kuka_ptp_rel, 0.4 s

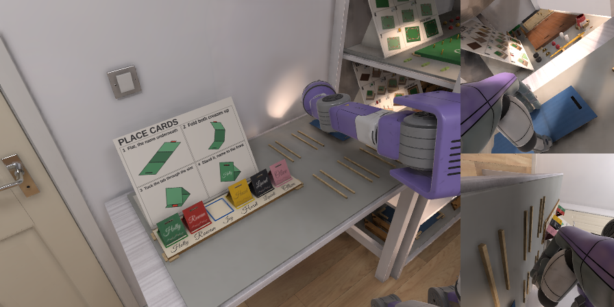R joints 97 49 -103 117 48 -8 -56, 462 15 872, 75 44 -50, -53 85 -4, 0, tips 22 44 81, 17 47 124, 6 44 74, -10 40 66. L joints 101 15 -80 31 110 -56 -61, 679 97 831, 0 -1 -100, -45 89 -1, 50, tips 15 -14 125, 21 -78 125, 4 -81 125, -13 -73 122. Torso joints 410. Base. Camera -381 595 1531, 81 -4 -58, -11 -99 -9

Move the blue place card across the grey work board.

R: PTP_REL {A1 0.03, A2 0.00, A3 -0.06, A4 -0.03, A5 0.03, A6 0.06, A7 -0.01}
L: PTP_REL {A1 0.61, A2 3.93, A3 -0.77, A4 7.60, A5 -1.41, A6 0.64, A7 4.60}
L: GRIP(35.2)
